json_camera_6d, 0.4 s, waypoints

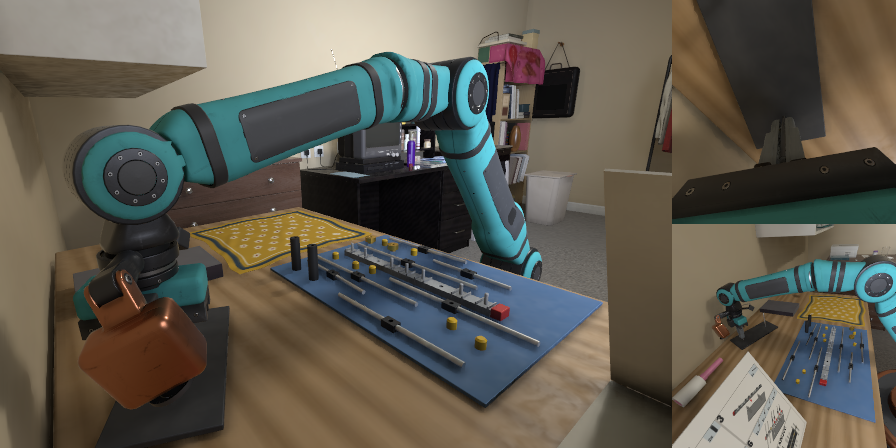R -187 168 386, 3 96 28, 97 -10 24, 6. Base. Camera 303, -3 -96 -27
{"arm": {"position": [-0.187, 0.168, 0.386], "rotation": [-0.260, -0.258, 0.930, 0.965, -0.099, 0.242], "gripper": 0.006}, "base": [0.000, 0.000, 0.000]}

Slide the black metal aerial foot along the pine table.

{"arm": {"position": [-0.188, 0.155, 0.383], "rotation": [-0.266, -0.253, 0.930, 0.964, -0.102, 0.247], "gripper": 0.000}, "base": [-0.001, 0.000, -0.001]}
